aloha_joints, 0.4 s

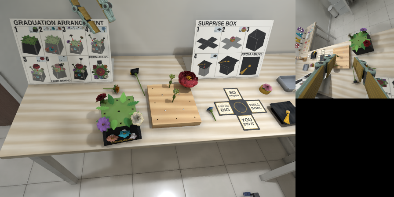R joints -19 42 93 -45 68 15, 825 39 369, 2 -69 -73, -50 62 -60, 63. Torso joints 244. Base. Camera 486 -419 671, 50 34 -80, 63 -77 6
[-0.331, 0.741, 1.629, -0.790, 1.178, 0.270, 0.36, 0.244, 0.000, 0.000, 0.000]

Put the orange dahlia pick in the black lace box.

[-0.251, 0.746, 1.523, -0.566, 1.204, 0.301, 0.38, 0.244, 0.000, 0.000, 0.000]
